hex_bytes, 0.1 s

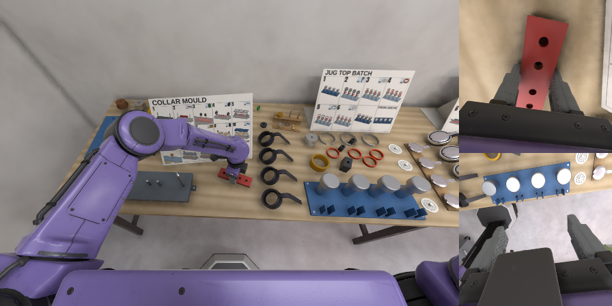R 583 243 279, 0 100 0, 100 0 0, 94. L 24 705 367, 0 100 0, 37 0 93, 44. Base. Head 0 55. Camera 1520, 0 82 57, 100 0 0

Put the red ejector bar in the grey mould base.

80080080080080080000080B7FA7628028007E4A51800800800800800
